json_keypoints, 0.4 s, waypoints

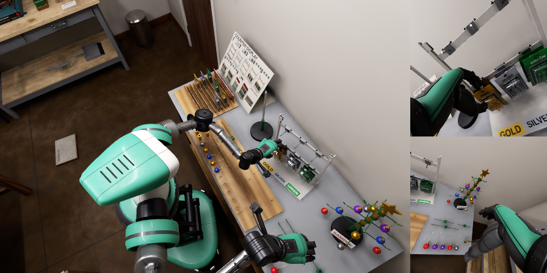R 506 -309 433, 0 0 -100, 100 0 0, 96, tips 15 -12 123, 21 106 124, 4 106 125, -13 107 122, -28 104 102. L 616 144 150, 40 23 -89, -75 -47 -45, 44, tips 14 -17 125, 24 -76 125, 6 -77 125, -10 -40 66, -21 -39 60. Base. Camera 354 -392 1301, -5 51 -86, 98 -12 -13
{"right": {"points": [505.9, -309.3, 553.3, 448.1, -309.4, 433.2, 564.1, -309.3, 433.3], "thumb": [14.9, -12.0, 123.1], "index": [21.1, 105.6, 124.2], "middle": [3.9, 106.3, 125.3], "ring": [-12.5, 106.7, 121.6], "little": [-28.2, 104.4, 102.2]}, "left": {"points": [568.6, 116.6, 257.2, 591.8, 128.4, 135.7, 640.3, 158.9, 164.9], "thumb": [14.4, -17.3, 124.6], "index": [23.9, -76.5, 125.5], "middle": [6.2, -76.8, 125.4], "ring": [-9.8, -40.1, 66.1], "little": [-20.9, -39.1, 59.6]}, "base": [0.0, 0.0, 0.000]}

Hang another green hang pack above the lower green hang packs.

{"right": {"points": [505.9, -309.3, 553.3, 448.1, -309.3, 433.3, 564.1, -309.3, 433.4]}, "left": {"points": [562.4, 113.5, 243.1, 592.2, 131.2, 123.9, 638.6, 160.2, 156.9], "thumb": [14.6, -17.4, 124.7], "index": [24.1, -76.1, 125.0], "middle": [6.1, -76.1, 125.4], "ring": [-9.9, -40.1, 66.1], "little": [-20.6, -39.1, 59.7]}}
